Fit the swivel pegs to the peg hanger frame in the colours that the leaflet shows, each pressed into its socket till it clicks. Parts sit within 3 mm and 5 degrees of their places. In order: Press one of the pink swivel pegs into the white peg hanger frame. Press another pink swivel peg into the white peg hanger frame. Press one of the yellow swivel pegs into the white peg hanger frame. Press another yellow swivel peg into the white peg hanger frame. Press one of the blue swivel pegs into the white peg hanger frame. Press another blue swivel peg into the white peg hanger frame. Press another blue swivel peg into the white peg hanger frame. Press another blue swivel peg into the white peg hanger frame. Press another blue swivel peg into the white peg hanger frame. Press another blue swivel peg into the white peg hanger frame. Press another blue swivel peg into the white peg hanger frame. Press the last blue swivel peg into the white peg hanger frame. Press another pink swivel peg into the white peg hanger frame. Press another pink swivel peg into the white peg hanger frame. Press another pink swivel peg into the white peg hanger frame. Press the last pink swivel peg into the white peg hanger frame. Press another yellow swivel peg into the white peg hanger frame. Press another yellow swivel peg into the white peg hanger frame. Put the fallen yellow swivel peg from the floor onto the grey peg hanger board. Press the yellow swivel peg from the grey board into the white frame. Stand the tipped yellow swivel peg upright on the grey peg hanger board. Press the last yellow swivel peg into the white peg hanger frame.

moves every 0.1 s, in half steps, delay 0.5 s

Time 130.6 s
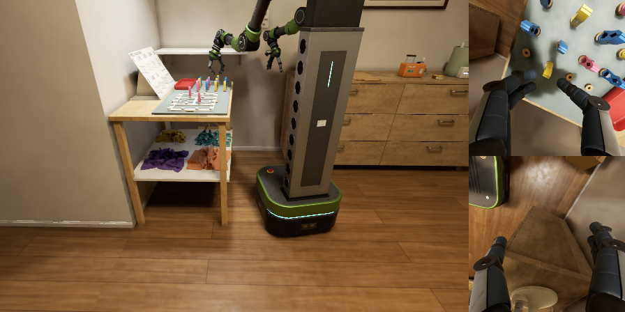C529 R574579741506600503449500586126t500425646i512574647m488574647e607493687 L467581715510599504408511462031t500525645i512477646m488476646e519526643

L503524498t500496500i500504500m500504500
Lt500496500i500504500m500504500
L502502499t500496500i500504500m500504500
Lt500496500i500504500m500504500
Lt500496500i500504500m500504500
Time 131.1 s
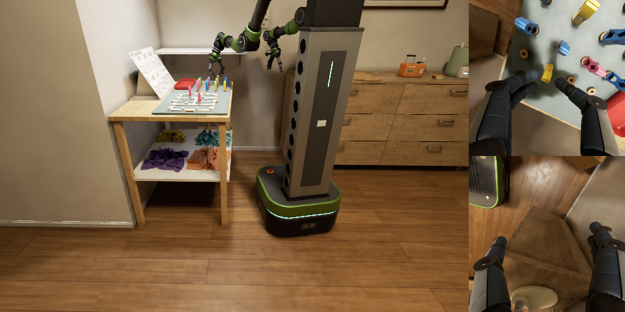C529 R574579741506600503449500586126t500425646i512574647m488574647e607493687 L467587715510599504408511462024t500521645i512480646m488480646e519526643

L501496497t500496500i500504500m500504500
L501484497t500496500i500504500m500504500
L502466496t500501500i500499500m500504500
L503434498i500499500m500504500
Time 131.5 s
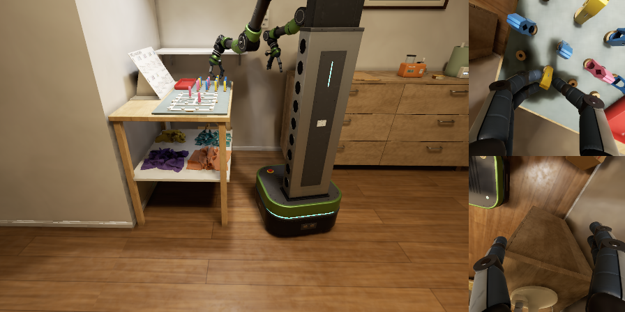C529 R574579741506600503449500586126t500425646i512574647m488574647e607493687 L467589715510599504408511462016t500517645i512484646m488484646e519526643

L503408493m500504500
L499394477m500504500
L494398453m500505500
L488424419499500498500t500491496i500507497m500505497
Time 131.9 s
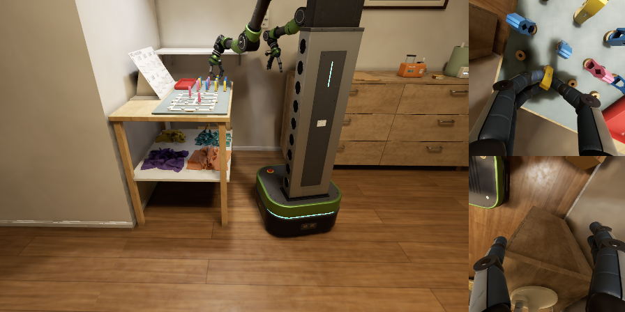C529 R574579741506600503449500586126t500425646i512574647m488574647e607493687 L467589715510599504408511462007t500512645i512487647m488489646e519526643

L481452392498500497500t500497500i500504500m500502500
L479476371t500497501i500504501
L475488362499500496500t500500502i500502501
L477494358t500497501i500505500
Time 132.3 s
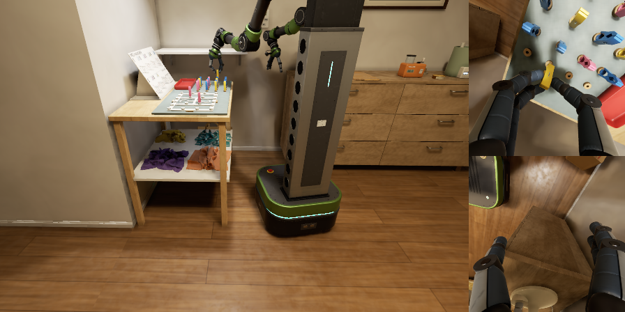C529 R574579741506600503449500586126t500425646i512574647m488574647e607493687 L467577714510599504408510462008t500514645i512486647m488493646e520527642

L476498356t500496500i500505500
L477498358498498497500t500493497i500506498m500506498
L477498358t500484492i500512494m500513494
L476498359t500477486i500518490m500519490
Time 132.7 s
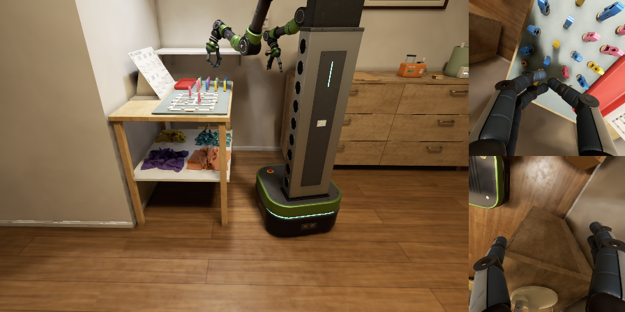C529 R574579741506600503449500586126t500425646i512574647m488574647e607493687 L463567696511599504408512462000t500510645i512491647m488496646e521533630

L477500358499500498500t500479487
L476498356499500498500i500515492
L477498358498500497500t500483489
L476500359
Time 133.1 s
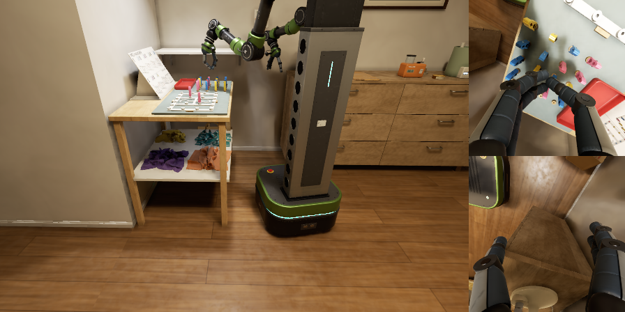C529 R574579741506600503449500586126t500425646i512574647m488574647e607493687 L459566673513599504409513462000t500506644i512496646m488497646e526537617

L477506361498500497500
L479524374
L484546392
L491568426
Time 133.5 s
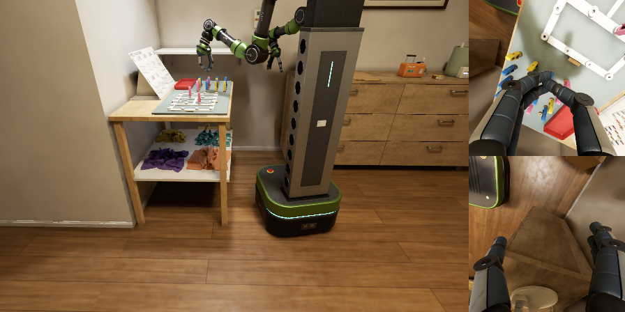C529 R574579741506600503449500586126t500425646i512574647m488574647e607493687 L455566649514599504409515461000t500501642i512498645m488499645e530539608

L497578456
L499568481
L502550492
L502528496
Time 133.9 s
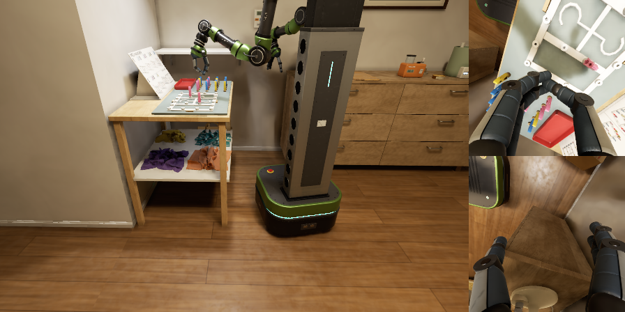C529 R574579741506600503449500586126t500425646i512574647m488574647e607493687 L451569627516599504409516461000t500501642i512498645m488500645e534540603

hold
L502502499500498500500
hold
hold
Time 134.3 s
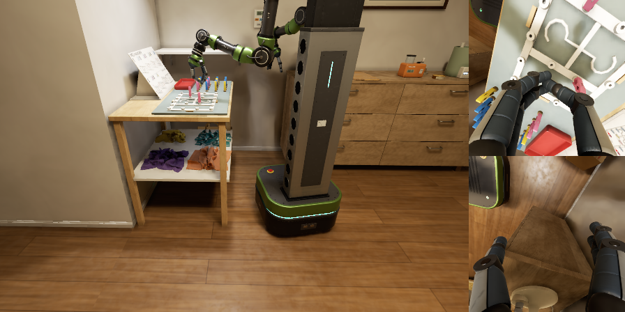C529 R574579741506600503449500586126t500425646i512574647m488574647e607493687 L449580620517599503409516461000t500501642i512498645m488500645e538540601

hold
hold
L502484499m500515491
L502470503t500492495i500506496m500506495
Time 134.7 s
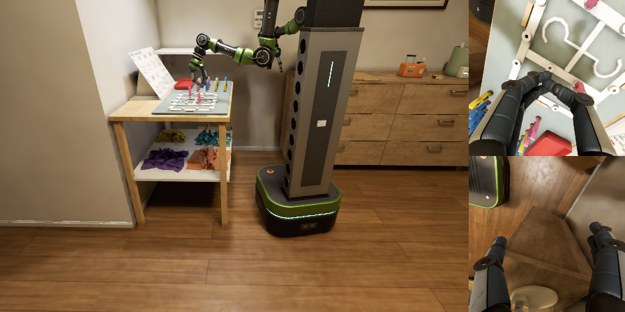C529 R574579741506600503449500586126t500425646i512574647m488574647e607493687 L449583620516599503409516461000t500501642i512498645m488500645e538540601

L499456523t500510501i500490500m500490500
L492450549501502502500t500522503i500482502m500483501
L486458582t500520503i500484502
L481472610501502504500t500515502i500485502m500484502
L478486630
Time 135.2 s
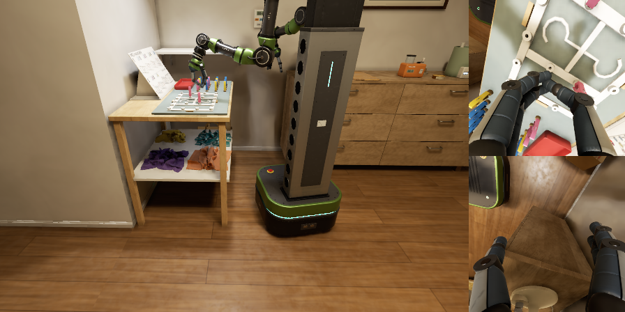C529 R574579741506600503449500586126t500425646i512574647m488574647e607493687 L449583620517599503410516460000t500501642i512498645m488500645e538540601

L478494637501500504500
L477496640502500503500
L479498638502500503500
L479496638502500503500
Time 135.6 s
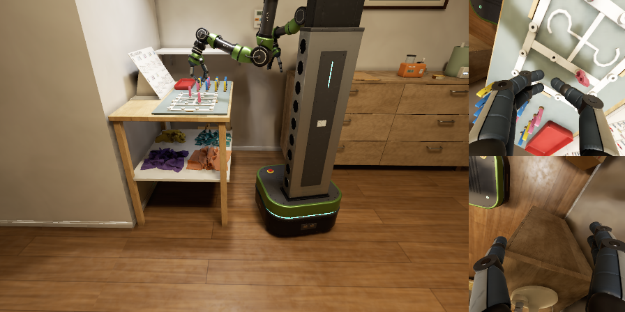C529 R574579741506600503449500586126t500425646i512574647m488574647e607493687 L448575629516599503409516461020t500521645i512483646m488485646e532540604

L479496638502502506500
L477498640
L478502634
L482516615502500503500
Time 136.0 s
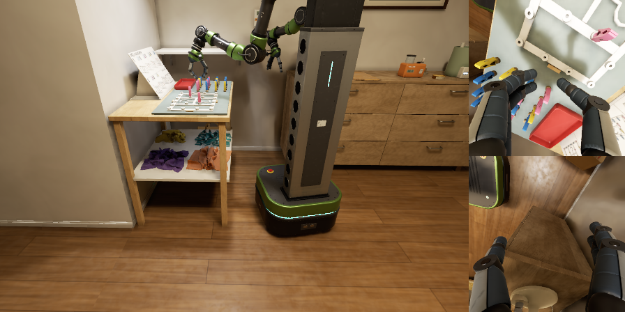C529 R574579741506600503449500586126t500425646i512574647m488574647e607493687 L444574649514599503409514461031t500525645i512476647m488477647e524538611

L486528592502500503500
L492534559
L497530531
hold
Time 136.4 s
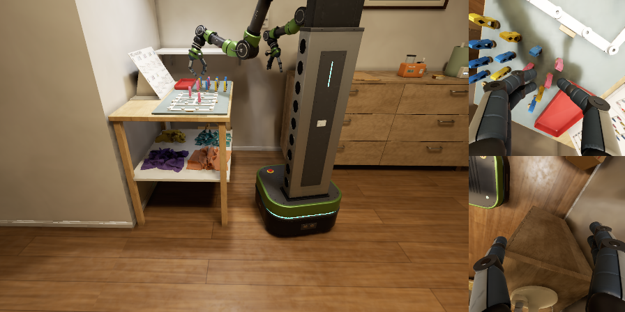C529 R574579741506600503449500586126t500425646i512574647m488574647e607493687 L439574675511599503408512462031t500525645i512476647m488477647e513531626

L501508502
hold
hold
hold
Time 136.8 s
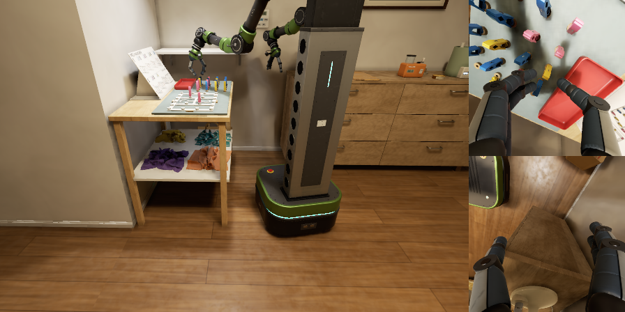C529 R574579742506600503449500586126t500425646i512574647m488574647e607493687 L437579689511599503408511462031t500525645i512476647m488477647e509527633

L503520498
L502538496
L502548496
L502540496
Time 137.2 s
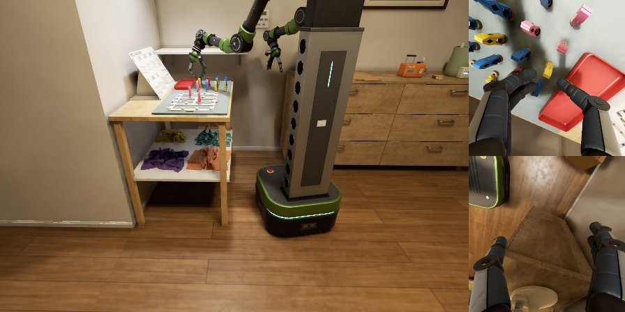C529 R574579741506600503449500586126t500425646i512574647m488574647e607493687 L436581690510599504408511462031t500525645i512476647m488477647e509527634

L503526498
hold
hold
hold
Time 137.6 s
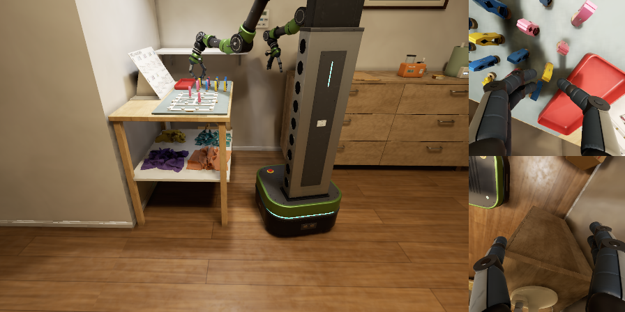C529 R574579741506600503449500586126t500425646i512574647m488574647e607493687 L436585690510599504408511462031t500525645i512476647m488477647e509527633

hold
L500498500t500496500i500505500m500505500
L499498503
Lt500496500i500505500m500505500
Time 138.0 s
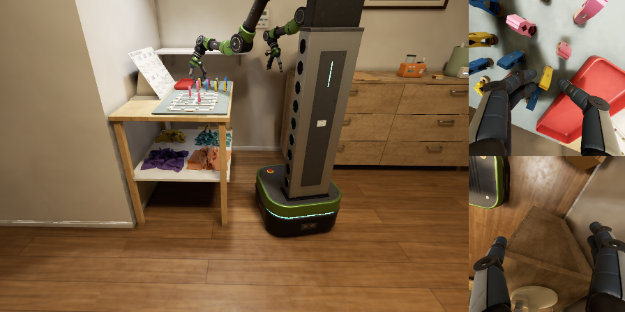C529 R574579741506600503449500586126t500425646i512574647m488574647e607493687 L437590690510599504408511462031t500525645i512476647m488477647e509527633

Lt500496500i500506500m500505500
Lt500496500i500505500m500505500
Lt500496500i500506500m500505500
Lt500496500i500506500m500505500
Lt500496500i500506500m500505500
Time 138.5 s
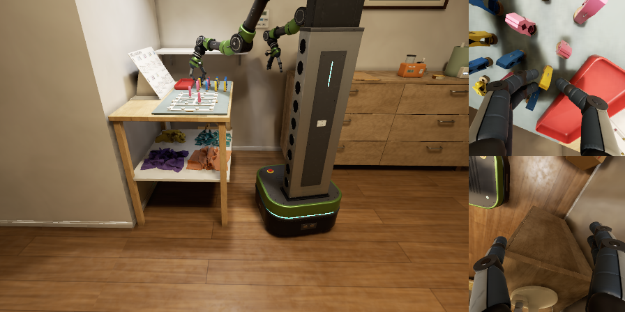C529 R574579741506600503449500586126t500425646i512574647m488574647e607493687 L436590690510599504408511462023t500521645i512480647m488481647e509527634

Lt500496500i500506500m500505500
Lt500496501i500506500m500505500
Lt500501500i500501499m500505500
Lt500499500i500503499m500501500
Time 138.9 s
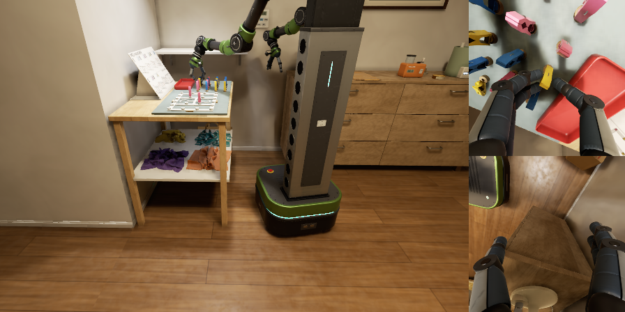C529 R574579741506600503449500586126t500425646i512574647m488574647e607493687 L436590691510599504408511462013t500516645i512487647m488487647e508527634

Lt500495498i500506498m500502499
Lt500491497i500508497m500503498
Lt500489495i500511496m500506497
Lt500486494i500514494m500509496
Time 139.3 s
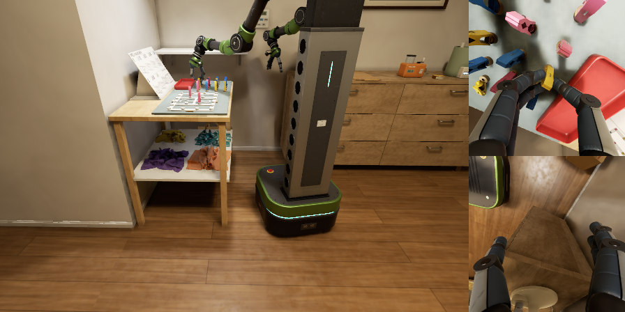C529 R574579741506600503449500586126t500425646i512574647m488574647e607493687 L436590691510599504408511462006t500514646i512490648m488492647e508527634

Lt500486493i500515493
Li500516493
L502492499t500487494i500517493m500504498
L502484499t500489496i500515494m500503499
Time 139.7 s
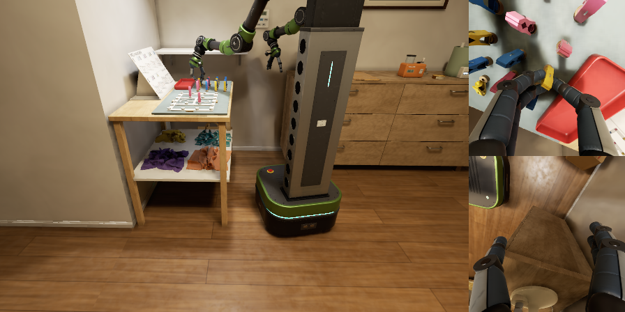C529 R574579741506600503449500586126t500425646i512574647m488574647e607493687 L436590691510599504408511462003t500513645i512490648m488495646e508527634

L502476499t500492497i500514495m500501500
L502470496i500514494
L503470498
L503476498m500502499
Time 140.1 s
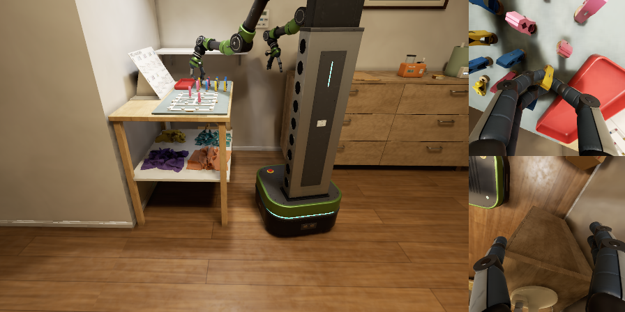C529 R574579741506600503449500586126t500425646i512574647m488574647e607493687 L436590691510599504408511462000t500511644i512490648m488498644e509527634

hold
L502492499
hold
hold
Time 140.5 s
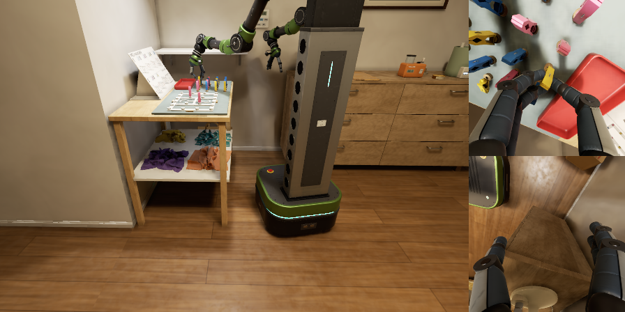C529 R574579741506600503449500586126t500425646i512574647m488574647e607493687 L436586691510599504408511462001t500512645i512490648m488497645e509527634

hold
L502484499
L503468498
L502440496
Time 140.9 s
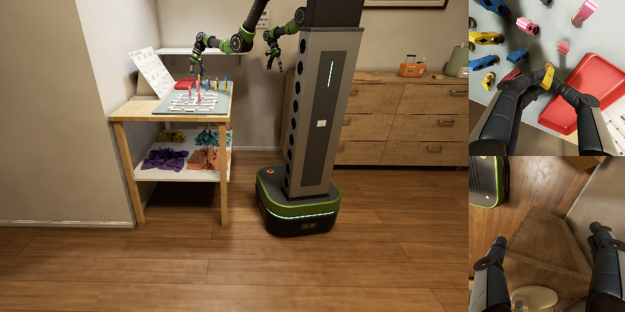C529 R574579741506600503449500586126t500425646i512574647m488574647e607493687 L436584691510599504408511462001t500512645i512490648m488497645e509527634

L504420488
L508414465
L513424438500498500500
L520448406t500489496i500516493m500503499
L524470384499496498500t500488495i500517492m500504498
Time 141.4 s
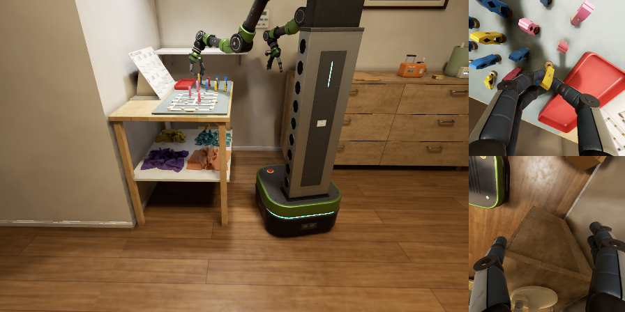C529 R574579741506600503449500586126t500425646i512574647m488574647e607493687 L436581690510599504408511462001t500512645i512490648m488497645e509527634

L527486370499494498500t500487495i500518492m500505498
L528494364499494498500
L530498363499494498500m500504498
L530498363499494498500
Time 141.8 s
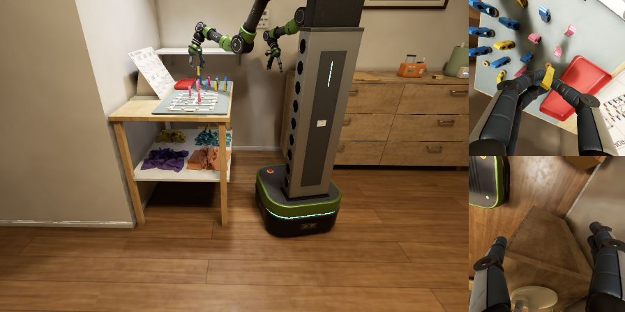C529 R574579742506600503449500586126t500425646i512574647m488574647e607493687 L437569684510599504408510462001t500512645i512490648m488497645e510528631

L528498364497494499500
L528498364497494499500
L528502364
L527508367499494498500
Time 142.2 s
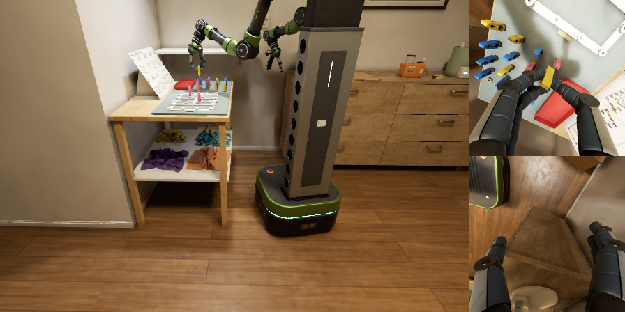C529 R574579741506600503449500586126t500425646i512574647m488574647e607493687 L441566664510599505409511459000t500511645i512490648m488498645e517534620

L526526383t500490496i500517492m500502499
L522548405t500492497i500515493m500500499
L514566439498498501500
L509574467
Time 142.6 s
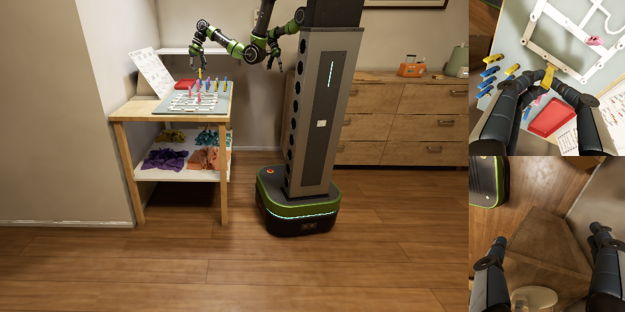C529 R574579741506600503449500586126t500425646i512574647m488574647e607493687 L446566638510599504411511456000t500511645i512490648m488498644e528539607

L505564487m500501500
L503548493
L502526496500500500500
hold
